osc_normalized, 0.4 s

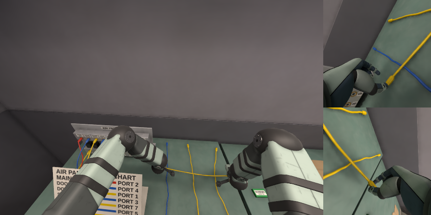R 477 -369 887, -2 -37 -93, 100 -9 2, 2, tips 14 29 104, 14 51 105, 6 38 52, -9 37 47. L 513 61 870, 2 14 -99, -100 5 -2, 16, tips 13 -19 105, 13 -59 105, 6 -37 62, -8 -34 56. Base. Camera 144 8 1598, 81 9 -58, 11 -99 0

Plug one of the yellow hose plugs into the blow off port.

[0.000, 0.000, 0.000, 0.000, 0.000, 0.000, 1.00, 0.000, 0.000, 0.000, 0.000, 0.000, 0.000, 0.000, 0.000, 0.000, 0.000, 0.000, 0.000, -0.005, 0.001, -0.096, 0.000, 0.000, 0.000, 0.59, 0.000, 0.000, 0.000, 0.000, 0.000, 0.000, 0.000, 0.000, 0.000, 0.000, 0.000, 0.000, 0.000, 0.000, 0.000]
